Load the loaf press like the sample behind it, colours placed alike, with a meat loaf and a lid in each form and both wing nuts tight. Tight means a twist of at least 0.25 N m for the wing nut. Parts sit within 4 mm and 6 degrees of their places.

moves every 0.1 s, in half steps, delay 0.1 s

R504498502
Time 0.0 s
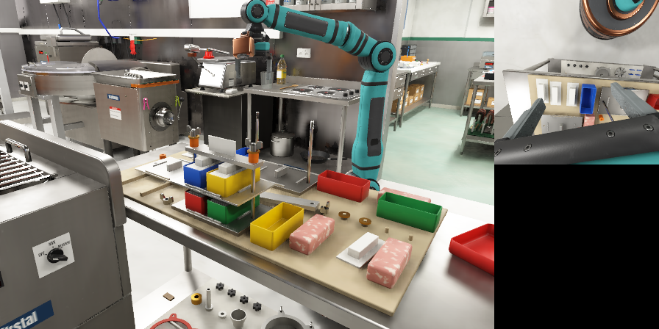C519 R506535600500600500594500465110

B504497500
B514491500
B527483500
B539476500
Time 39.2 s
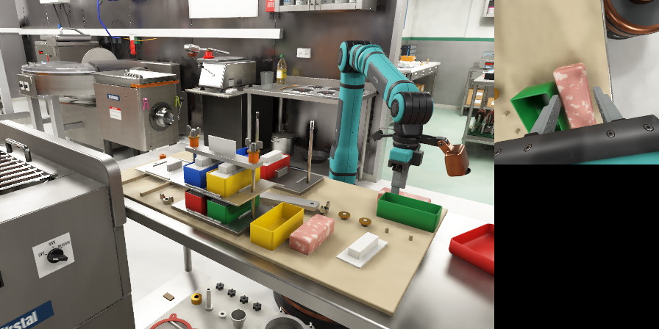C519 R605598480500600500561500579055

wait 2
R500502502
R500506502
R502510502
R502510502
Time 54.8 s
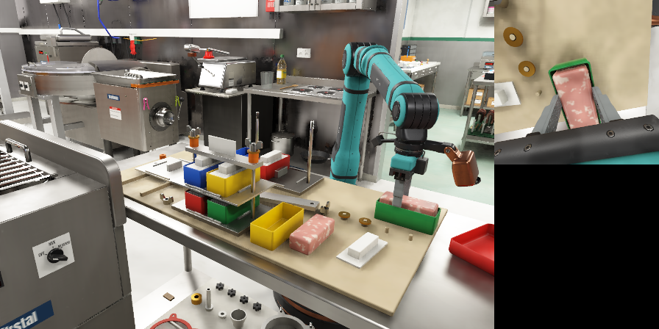C519 R598596459501600500561499579052

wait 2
R502496500
R504496498
hold
R500498500500500500514
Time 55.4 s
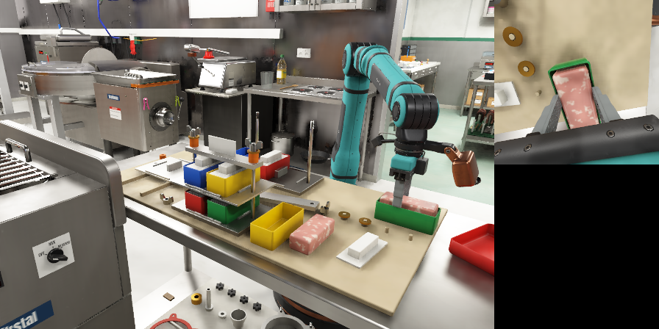C519 R598596459501600500561499579052

R500498500500500500506
hold
R500498502
hold
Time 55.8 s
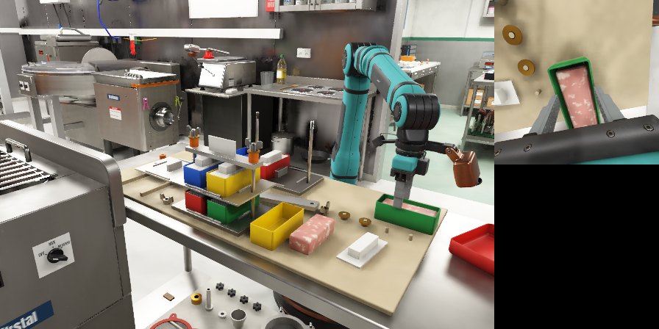C519 R598596459501600500561499579058

hold
R498484502
R494466506500502500500
R479436521500508500500
R459416541498514500500
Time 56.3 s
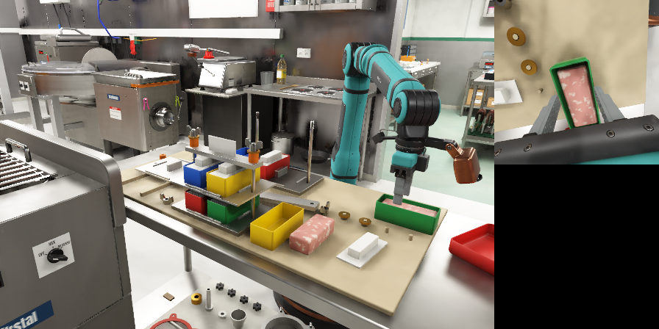C519 R597591460501600500562499578058

R438410562498520500500
R426418576500524500500
R419428582502526500500
R417434581502528500486
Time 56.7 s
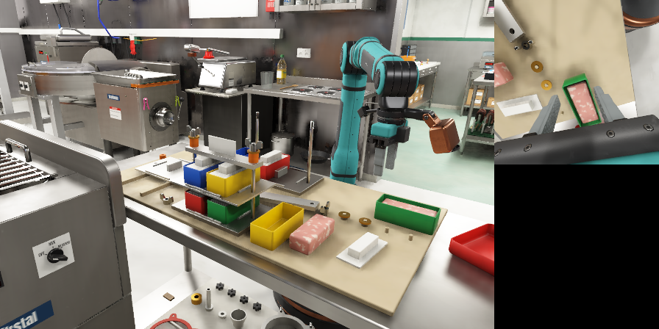C519 R586577470501600500571500570058

R417436583500528502500
R419436584500528502500
R419436584502528502500
R417436581502528500500
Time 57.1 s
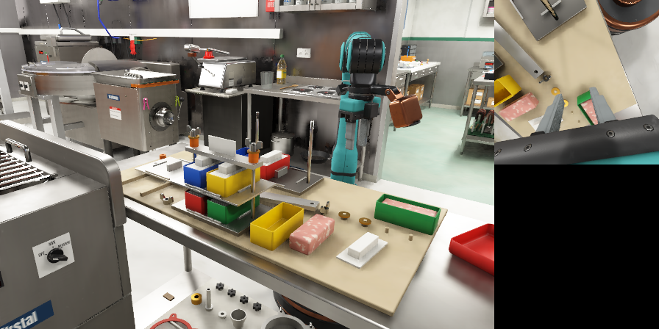C519 R569564487501600499584499554044

R415436579502528500500
R415434579500528502500
R417434579502528502500
R417436581502528502500
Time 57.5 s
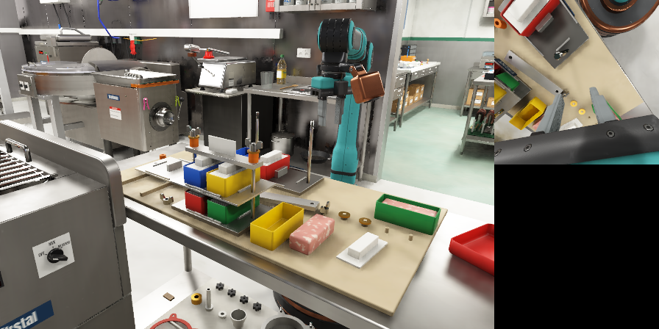C519 R554552501501600499592499538044

R415452583502530502500
R411472587502530502500
R407488589502532502500
R405498591502532502500
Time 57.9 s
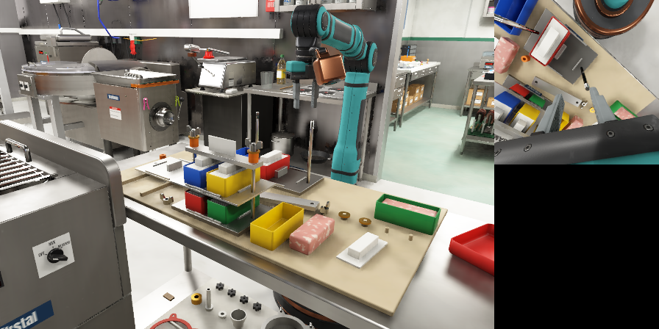C519 R538545517501600500598499520044

R405500593502532502500
R407502595502532502500
R405502595502532502500
R405506595502532502500
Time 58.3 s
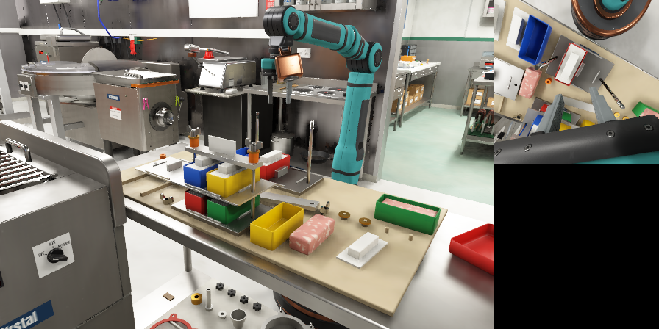C519 R520546534501600499600499499044

R409524589502530502500
R415546585502528502500
R421566582502526502500
R425574580502526502500
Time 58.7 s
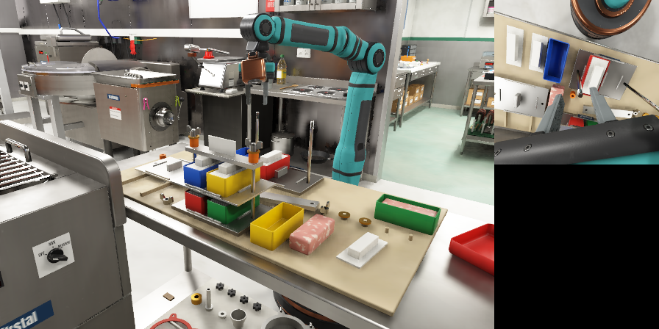C519 R504553549501600500598499480044

R429574580502526502500
R430572578502526502500
R428574578500526502500
R424580578500526502500
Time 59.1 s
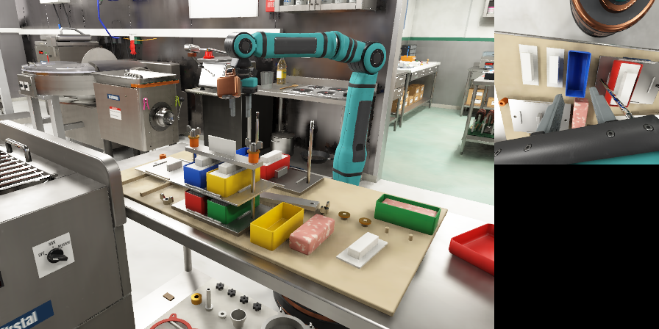C519 R491567563501600500593499464044

R424580578502526502500
R424580578502524502500
R428582574502524502500
R432584572502524500500
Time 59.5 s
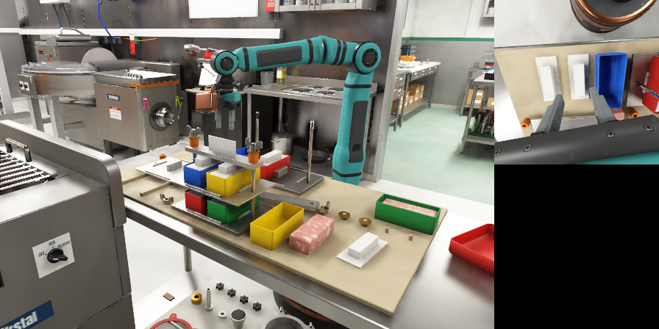C519 R476581577501600499586499449044

R438590564502522500500
R444590556502518502500
R463566537500512502500
hold
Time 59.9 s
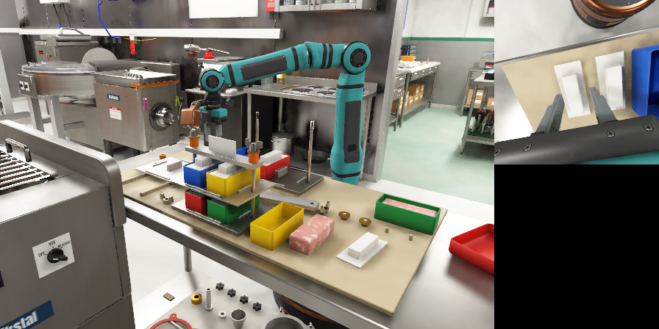C519 R466597587501600500579499439044

hold
hold
hold
hold
hold
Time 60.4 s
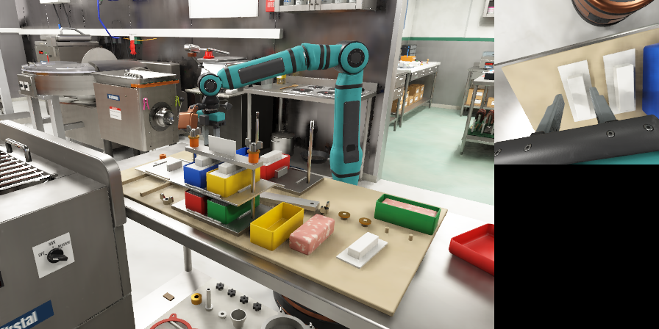C519 R465598588500600500579499439044

R504500500
hold
R502498500
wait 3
R506508500
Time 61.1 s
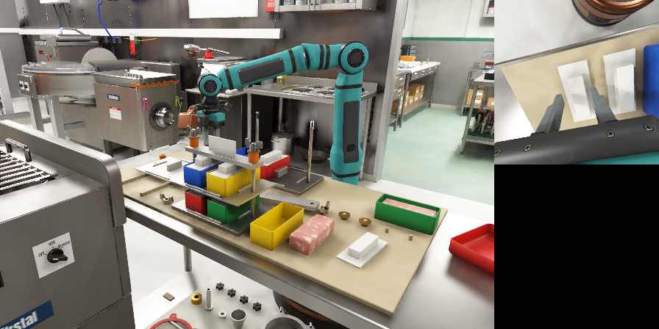C519 R465598588500600500579499439044

R506520500
R506534500
R502538500
R500530500
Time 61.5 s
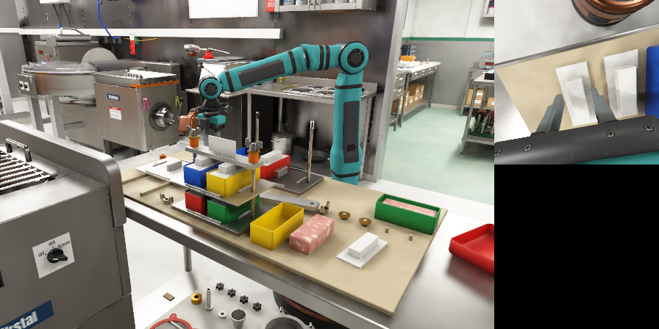C519 R466602587500600500579499439044

hold
R502500500502500502500
R504496502502500502460
R502496502500500500460
